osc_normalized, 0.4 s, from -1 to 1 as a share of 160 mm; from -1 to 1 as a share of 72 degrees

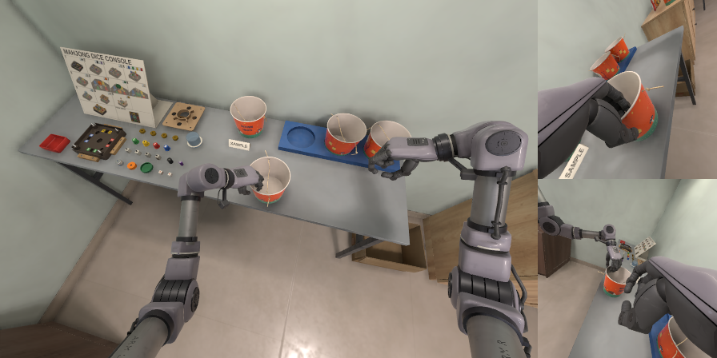R 501 -300 1105, -14 31 -94, 42 88 23, 5, tips 16 32 108, 22 61 110, 5 43 74, -11 40 66, -27 37 59. L 541 59 915, 6 -12 -99, -46 88 -13, 23, tips 15 -27 124, 22 -64 126, 5 -66 125, -12 -66 122, -32 -67 110. Base. Head 0 62. Camera 224 0 1596, 47 0 -88, 0 -100 0

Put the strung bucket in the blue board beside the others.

[0.000, 0.000, 0.000, 0.000, 0.000, 0.000, 0.90, 0.000, 0.000, 0.000, 0.000, 0.000, 0.000, 0.000, 0.000, 0.000, 0.000, 0.000, 0.000, 0.000, 0.000, 0.000, 0.000, 0.000, 0.000, 0.000, 0.000, 0.000, 0.80, 0.000, -0.033, 0.000, -0.004, 0.048, -0.002, 0.000, 0.038, 0.000, 0.003, 0.038, 0.000, 0.008, 0.045, 0.000, 0.000, 0.000, 0.000, 0.000, 0.000]
